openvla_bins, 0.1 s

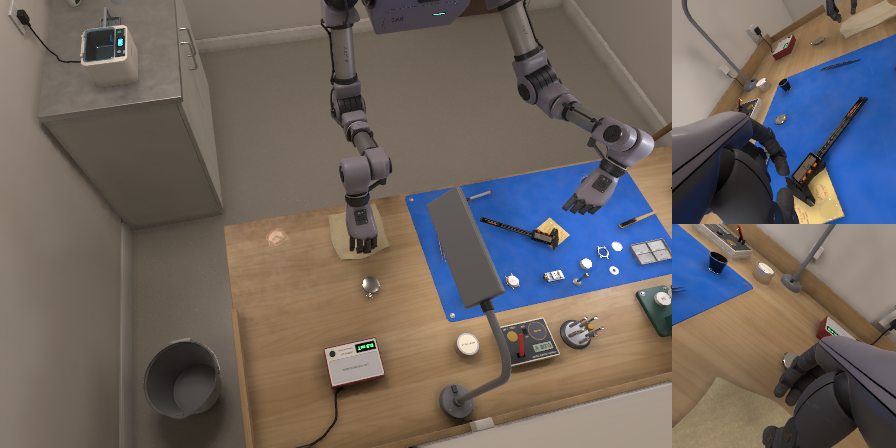R 84 45 1261, -2 48 88, 26 85 -46, 30, tips 15 24 124, 22 69 125, 5 69 125, -13 70 122, -33 71 109. L 672 -51 1259, -4 49 87, 66 -64 39, 4, tips 15 -33 108, 22 -60 109, 5 -44 74, -11 -40 66, -27 -38 59. Base. Camera 1178, 2 -48 -88

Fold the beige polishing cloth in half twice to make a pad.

129 130 129 128 128 129 80 128 128 128 128 128 128 128 128 128 128 128 128 128 128 128 128 128 128 128 128 128 10 128 128 128 128 128 128 128 128 128 128 128 128 128 128 128 128 128 128
